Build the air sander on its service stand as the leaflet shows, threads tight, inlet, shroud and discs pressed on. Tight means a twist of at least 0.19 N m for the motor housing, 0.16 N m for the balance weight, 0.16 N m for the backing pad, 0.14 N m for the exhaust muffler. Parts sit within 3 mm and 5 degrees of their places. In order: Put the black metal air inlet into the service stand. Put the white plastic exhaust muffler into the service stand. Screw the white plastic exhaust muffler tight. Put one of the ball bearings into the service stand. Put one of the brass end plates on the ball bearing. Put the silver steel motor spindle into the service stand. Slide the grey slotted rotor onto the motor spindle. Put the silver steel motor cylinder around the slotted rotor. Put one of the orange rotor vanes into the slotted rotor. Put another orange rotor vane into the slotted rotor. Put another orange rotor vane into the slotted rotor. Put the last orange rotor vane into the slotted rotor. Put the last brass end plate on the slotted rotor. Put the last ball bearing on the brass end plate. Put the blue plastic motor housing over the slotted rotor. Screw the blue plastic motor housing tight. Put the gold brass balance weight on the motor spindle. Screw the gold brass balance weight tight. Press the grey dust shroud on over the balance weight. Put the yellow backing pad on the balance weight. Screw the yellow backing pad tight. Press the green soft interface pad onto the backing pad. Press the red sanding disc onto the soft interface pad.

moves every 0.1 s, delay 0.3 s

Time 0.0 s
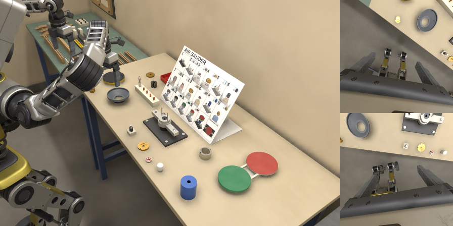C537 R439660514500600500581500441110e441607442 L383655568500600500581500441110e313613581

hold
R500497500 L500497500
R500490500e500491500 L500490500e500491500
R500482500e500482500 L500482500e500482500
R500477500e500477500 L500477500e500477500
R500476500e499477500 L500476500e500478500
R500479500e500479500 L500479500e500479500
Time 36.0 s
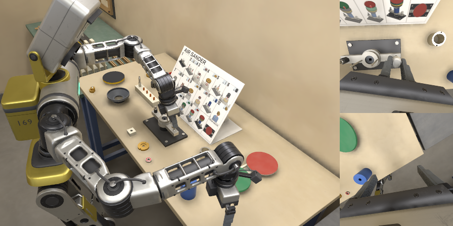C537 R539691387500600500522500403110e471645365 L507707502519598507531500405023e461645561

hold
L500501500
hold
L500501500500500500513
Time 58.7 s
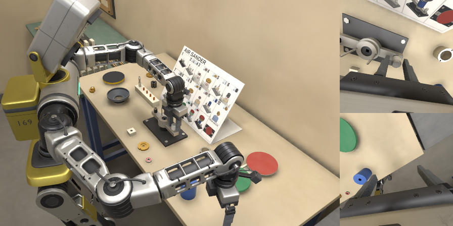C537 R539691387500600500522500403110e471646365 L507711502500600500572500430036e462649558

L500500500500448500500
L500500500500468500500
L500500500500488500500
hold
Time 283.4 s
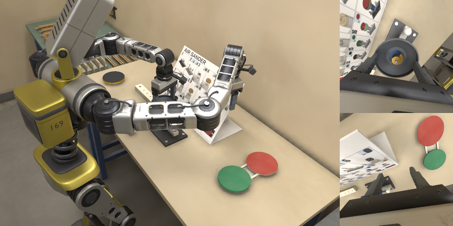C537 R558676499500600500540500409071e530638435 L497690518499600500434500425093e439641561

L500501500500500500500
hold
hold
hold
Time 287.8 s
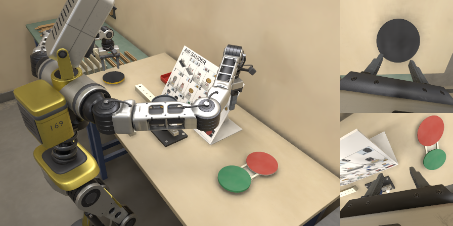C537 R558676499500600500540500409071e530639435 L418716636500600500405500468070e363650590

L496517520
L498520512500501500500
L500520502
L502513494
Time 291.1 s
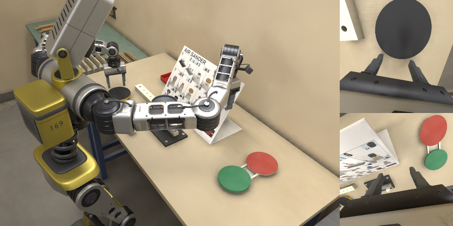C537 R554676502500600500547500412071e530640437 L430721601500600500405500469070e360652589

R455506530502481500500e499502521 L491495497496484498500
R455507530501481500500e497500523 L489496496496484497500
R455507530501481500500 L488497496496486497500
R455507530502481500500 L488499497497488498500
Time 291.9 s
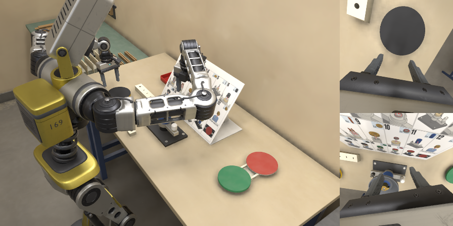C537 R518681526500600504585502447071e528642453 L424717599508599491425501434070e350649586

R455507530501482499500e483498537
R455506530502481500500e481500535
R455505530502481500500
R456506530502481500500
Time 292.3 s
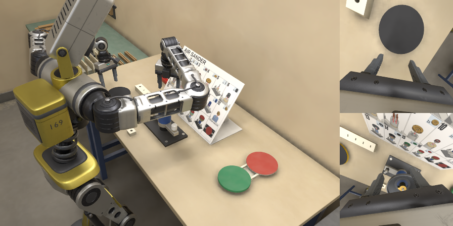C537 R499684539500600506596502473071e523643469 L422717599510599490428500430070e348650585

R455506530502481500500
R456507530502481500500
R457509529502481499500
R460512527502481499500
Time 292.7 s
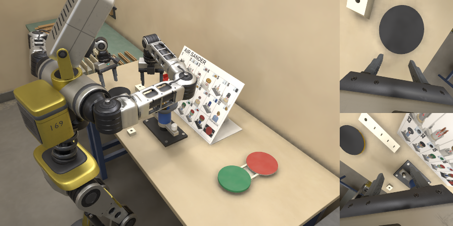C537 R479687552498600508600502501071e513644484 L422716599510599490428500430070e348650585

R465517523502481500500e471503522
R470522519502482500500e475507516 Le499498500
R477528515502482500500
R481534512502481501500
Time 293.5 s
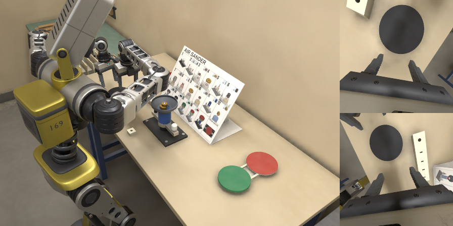C537 R449705571492599510582500558071e488653503 L422717599510599490428500430070e348649585

R500510500501496500500
hold
R500500500
hold
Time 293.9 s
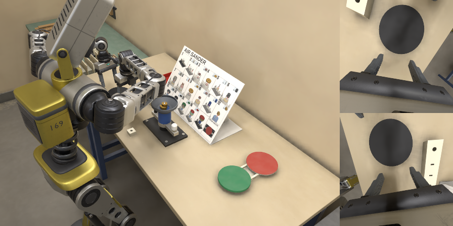C537 R448716572491599510572500569071e487658503 L422716599510599490428500430070e348649585

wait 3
R498509502 L502509498
R496517504 L503518497
R497523504 L503523498
R499523503 L502522499
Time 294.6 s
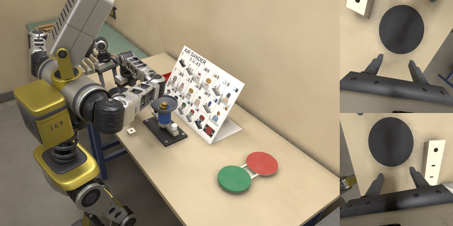C537 R448717572491599510572500570071e487658503 L422717599510599490428500430070e348649585

R497517503 L503516497
R495508504 L504508495
R495503506 L505503494
R494501506 L506501494
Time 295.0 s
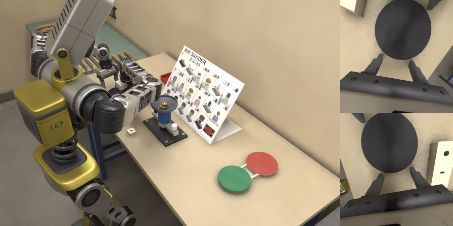C537 R446726574490599510572500570071e483662504 L423726598509599490428500430070e350652586

R495500505500500501500 L505500495
L505500495499501499500
hold
L505500494
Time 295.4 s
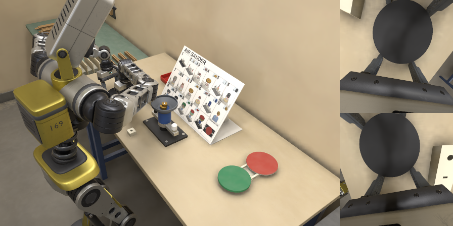C537 R445727575491599509572500570071e479663505 L424727597509599491429500430070e352653586

R495498504 L505499494
R495491504e501493502 L505492494
R494482504e503488502 L505483494
R494471503 L505473494
R495464503 L505466494
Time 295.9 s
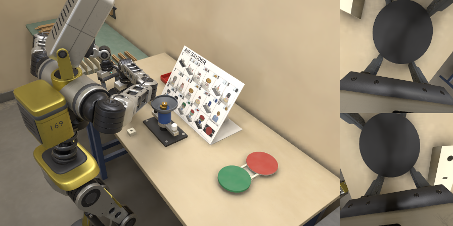C537 R445727575491599508572501570071e478663505 L424727597508599492429500430070e352653586

R496460502 L507460493
R497457500 L508458491
R501457496 L512458486
R506459491 L516460482
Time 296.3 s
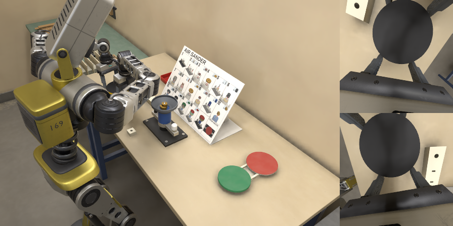C537 R446715575492599508572500570071e481657506 L425715597508599492429500430070e350650586

R511464486502501502500e525482489 L521465476e515489507
R515469481 L525471471e520491507
R518476477 L529477467e525494508
R521482475 L531483465
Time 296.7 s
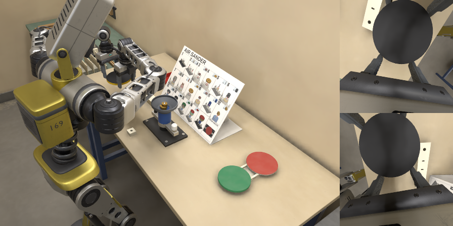C537 R450697570492599509572500570071e490648503 L429697592508599492429500430070e353646587

R522487473 L533487464
R523489473 L533490463
R523491472 L533492462
R523491472 L533492462
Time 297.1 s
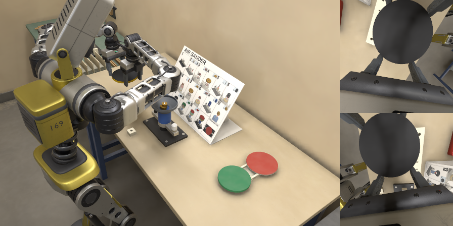C537 R460690560492599509572500569071e501645496 L439690581508599492429500430070e361644590

R523491472 L534491463
R523491472 L534491463
R523491473e520497467 L533491463e539494495
R523491473 L533491463498501497500e539493494
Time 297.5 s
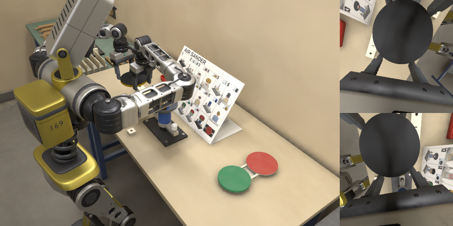C537 R472687546492599509572500569071e514645484 L451687568507599492428500430070e376643592

R523491472 L534491463e541494491
R523491472 L534492462e540493489
R523492472 L533493462
R522492473 L533492463
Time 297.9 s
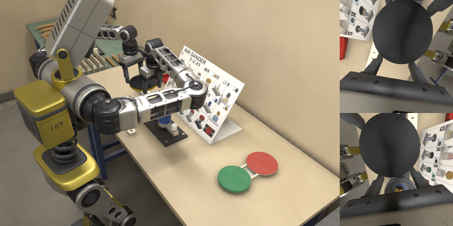C537 R484683533492599509572500569071e523644469 L463683555507599492428500430071e393641590

R523495473 L533493463
R522497473 L533496463
R519502476 L530501466
R515506481 L525506472
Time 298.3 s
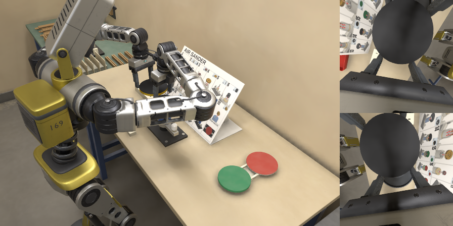C537 R496681520492599509572500569071e528643453 L475681541507599492428499431071e409638585

R508510490 L518509480
R501511497501500502500 L511510487
R497507502 L507506492
R495502503
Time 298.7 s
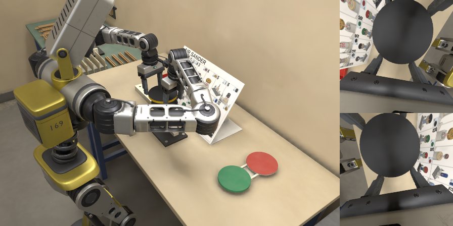C537 R506682509492599509572500569071e530645438 L485683530507599492428499431071e422638577

hold
hold
hold
hold
hold
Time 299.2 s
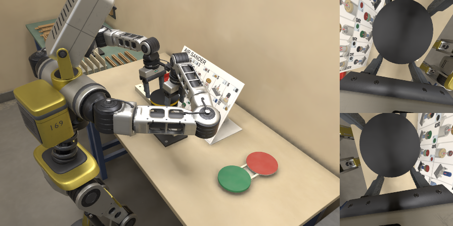C537 R507685508492599508573500569071e530647435 L486685529507599491428499431071e424640576

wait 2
R494503505 L504502495
R494507505 L504506495
R494508505 L504507495
R494506504 L505505494
R494503504 L505502494
hold
L505499495
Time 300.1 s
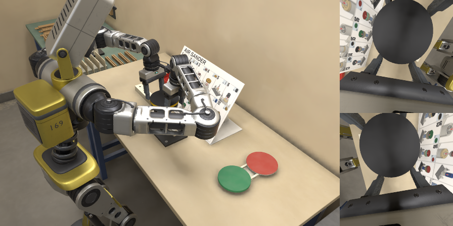C537 R507688508492599508572500569071e530648435 L486688529507599491428499431071e424641576

hold
R495499504 L504499495
R497499502 L502499498
R500499499 L499499500e496497503
R503499496 L497499503
R505499494 L495499505
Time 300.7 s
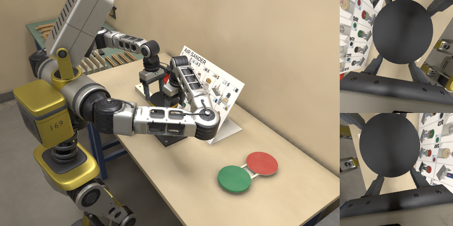C537 R507688508492599508573500569072e530648435 L486689529508599491428499431071e423642577

R504500496 L496500505
hold
hold
hold
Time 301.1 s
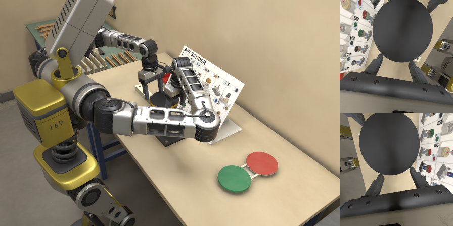C537 R508688506491599510572500569071e530648432 L485688530510599490428500431070e421641578

R500491500500500500515 L500490500
R500482500500499500500 L500481500500499500500
R499481501500494499500 L500481502500494501500
R498486501499489498500 L499488504501488502500
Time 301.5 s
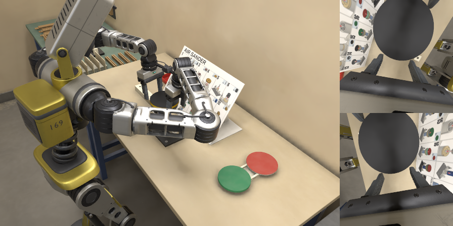C537 R508688506490599510572500569071e530648432 L484688531510599490428500431070e421641578

R496489504498485498500 L498493508501484502500
R492492508498483498500 L496494513501483502500
R489494512499483497500 L494494519500482502500
R487495514499483497500 L492494524500481502500
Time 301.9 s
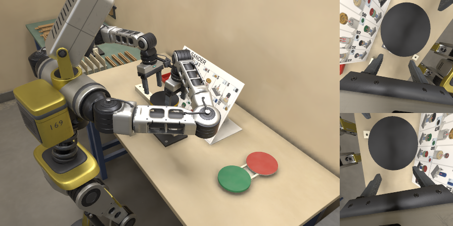C537 R507680507491599507562500579086e530645436 L484681533509599492439499421070e421637578

R484497516499482497500 L491495530500481502500
R483500516499482497500e497494526 L490496535501482502500e480493510
R486502515499483497500e497490522 L489496536501482502500e479495510
R489503512499483497500e497488517 L489497535500481502500e480498509
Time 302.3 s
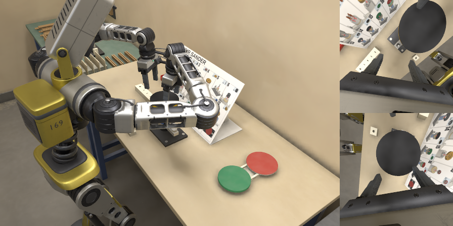C537 R502678513494600503539499592086e529644446 L481678543508600495463498407070e415635582

R493505508499484497500e497493513 L490498532500481503500
R496506505499486498500e498500509 L491498530501482503500
R498506502500489499500e499501504 L492498527501482502500
R499504501500493499500e500502501 L491499527500482502500
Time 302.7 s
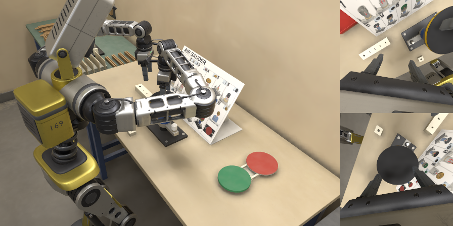C537 R497679518498600500514500599086e528640454 L476677558506600497491498400070e407634585

R500502500500497499500e500500500 L491499527500482503500
L491498528501482503500
L493498525501483502500
R500500500500500500500 L493498521501485501500
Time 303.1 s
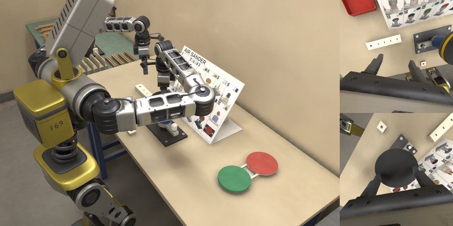C537 R496681518500600500503500600086e528640455 L473677568503600499514498401070e403633587

L495499515500490501500
L497499509500494501500
L499500504
hold
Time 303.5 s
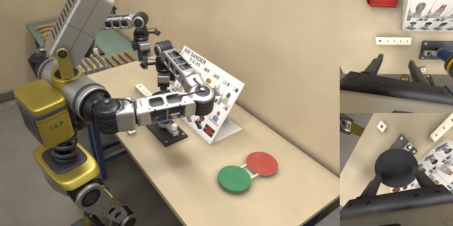C537 R496681519500600500503500600086e528640455 L470676578501600500538500407070e399633588

hold
R500507500
R501514500
R501511500
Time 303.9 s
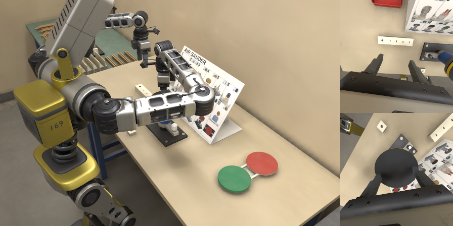C537 R496681519500600500503500600086e528640455 L469676580500600500541500409070e399633588

hold
hold
R500505500500522500500
R500505500500543500500
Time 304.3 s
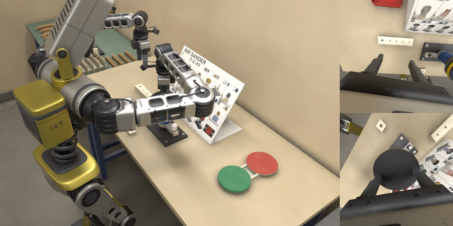C537 R496684519500600500503500600086e528641455 L469676580500600500541500409070e399633588

R501505500500552500500
R501505500500553500500
R501505500500553500500e500498499
R501505500500553500500
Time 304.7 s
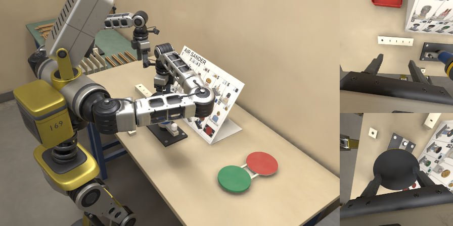C537 R496684519500600500541500591086e528641455 L469676580500600500541500409070e399633588

R500505500500553500500
R500505500500553500500
R500505500499552500500
R500505500499552500500e500498500
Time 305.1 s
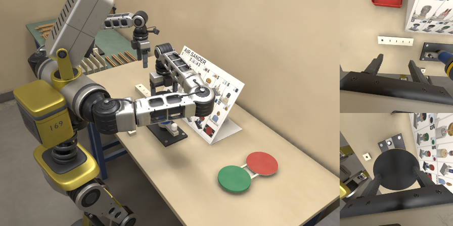C537 R496684519500600500597500526086e528641455 L469676580500600500541500409070e399633588

R500505500500553500500e500496499
R500505499500553500500
R500505499500553500500
R500505500500553500500
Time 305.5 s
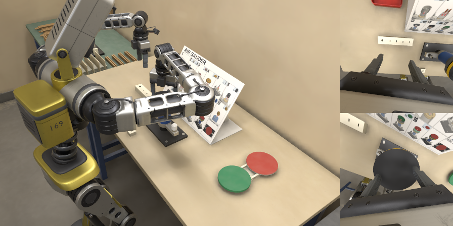C537 R496684519500600500587500451086e528639455 L469676580500600500541500409070e399633588

R500505500500553500500
R500505500500553500500
R500505500500552501500e500498499
R500505500500552501500e500497499
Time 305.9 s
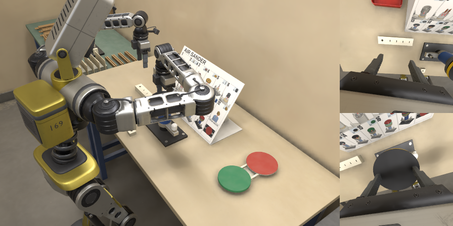C537 R496684519500600500536500407086e528639454 L469676580500600500541500409070e399633588

R500505500500553500500e500497499
R500505500500550500500
R500505500500531500500
hold
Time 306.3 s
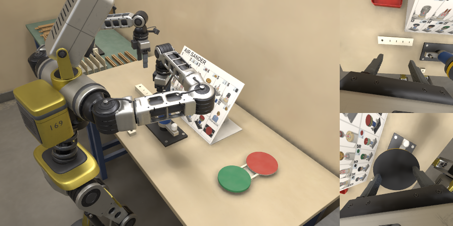C537 R496684519500600500452500412086e528637454 L469676580500600500541500409070e399633588

R500505500500502500500
hold
hold
R500500500
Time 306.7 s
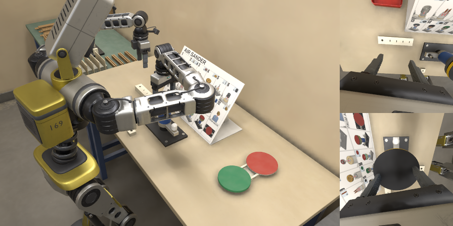C537 R496684519500600500430500429086e528637454 L469676580500600500541500409070e399633588

R500495500500496500500
R500495500500477500500
R500497500500457500500
R500500500500447500500
R500500500500445500500
R500501500500445500500e500501500
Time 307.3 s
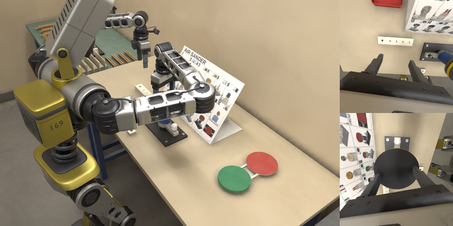C537 R496683518500600500448500415086e528637454 L469676580500600500541500409070e399633588

R500500500500445500500
R500500500499445500500
R500501500499445500500
R500500500500445500500
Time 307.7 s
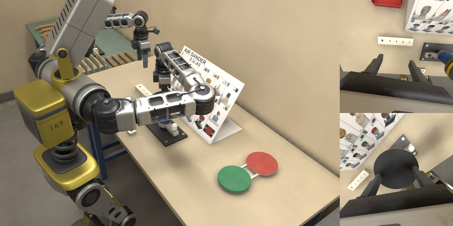C537 R496683519500600500516500401086e528638454 L469676580500600500541500409070e399633588

R500500500500445500500e500500500
R500501500500445500500
R500500500500445500500
R500501500500444500500
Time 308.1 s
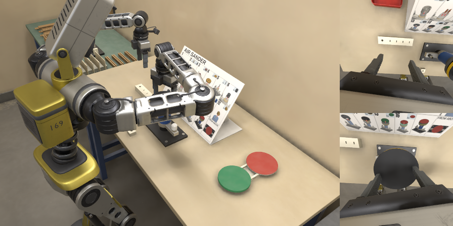C537 R496683519500600500583500445086e528640455 L469676580500600500541500409070e399633588

R500500500500444500500
R500500500500445500500
R500500500500445500500e499500502
R500501500500445500500
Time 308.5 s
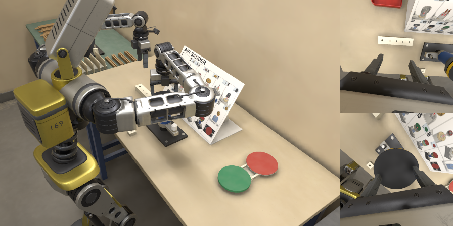C537 R496683519500600500597500523086e528641455 L469676580500600500541500409070e399633588

R500500500500445500500
R500500500500445500500
R500500500500445500500e500501500
R500501500500445500500
